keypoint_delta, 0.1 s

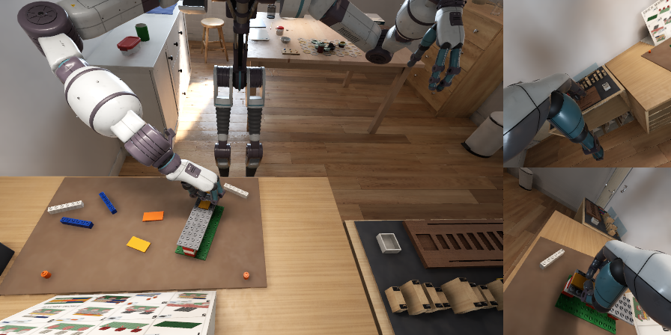R -105 653 442, 6 100 -2, 97 -6 -24, 0, tips 24 46 133, 27 71 136, 9 54 93. L 551 335 721, 0 100 0, -6 0 100, 119, tips 21 13 152, 30 -130 154, 6 -130 154. Base. Camera 748, 4 74 67, 100 -6 0

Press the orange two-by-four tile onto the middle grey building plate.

R498499500496500501504499498t500500500i500500500m500501500 L500500500 B500500500
